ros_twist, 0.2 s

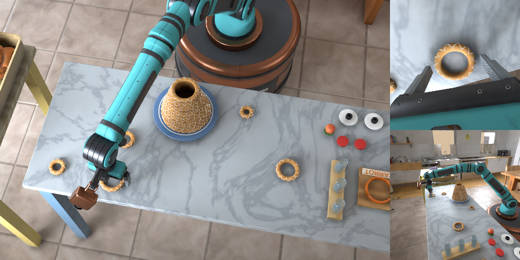R 1016 -146 21, 0 0 -100, 0 100 0, 104. Camera 1485 315 1620, -41 -15 -90, -33 95 -1

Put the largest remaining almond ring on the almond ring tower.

twist: {linear: {x: -0.002, y: -0.005, z: -0.024}, angular: {x: 0.00, y: 0.00, z: 0.00}}
gripper: {position: 0.104}
